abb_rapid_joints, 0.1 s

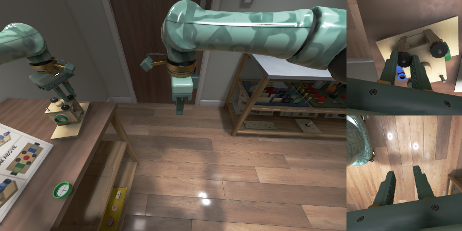R joints 120 11 -95 89 138 -107 15, 513 1 934, 1 0 -100, 99 11 1, 31. L joints 115 55 -103 68 129 -105 118, 609 451 876, 2 2 -100, -95 30 -1, 23. Torso joints 191. Base. Head 3 48. Camera 214 4 1221, 67 3 -74, 5 -100 0
T_ROB_R: MoveAbsJ [120.4,11.1,-95.0,88.9,137.9,-106.6,14.5], vmax, fine, tool0;
T_ROB_R: g_MoveTo 31.4;
T_ROB_L: MoveAbsJ [115.2,54.5,-103.3,67.6,128.9,-104.7,117.7], vmax, fine, tool0;
T_ROB_L: g_MoveTo 22.6;
Set_torso [190.6];
Set_base [0.0,0.0,0.0];
Set_head [3.0,47.7];

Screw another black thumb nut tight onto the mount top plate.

T_ROB_R: MoveAbsJ [120.4,11.1,-95.0,88.8,138.0,-106.6,14.4], vmax, fine, tool0;
T_ROB_L: MoveAbsJ [111.7,55.2,-97.5,67.6,127.2,-106.6,89.0], vmax, fine, tool0;
T_ROB_L: g_MoveTo 0.0;
Set_base [0.3,0.1,0.0];
